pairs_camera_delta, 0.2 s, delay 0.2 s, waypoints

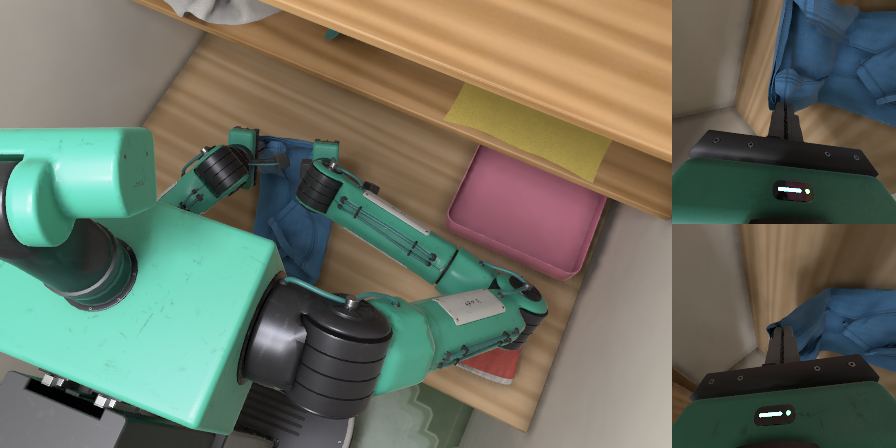R -19 -133 1222, 3 -34 94, -9 94 34, 2. L -161 -157 1235, 18 -31 93, -10 94 33, 2. Base. Camera 1265, -2 -36 -93

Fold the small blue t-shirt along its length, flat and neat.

R: position x=-4 y=+23 z=-9 rotation rx=-1.1 ry=+0.0 rz=+0.1 grip=-1 | L: position x=-4 y=+24 z=-8 rotation rx=-1.3 ry=-0.4 rz=+0.1 | base forward=+0 left=+0 turn_left=+0.0
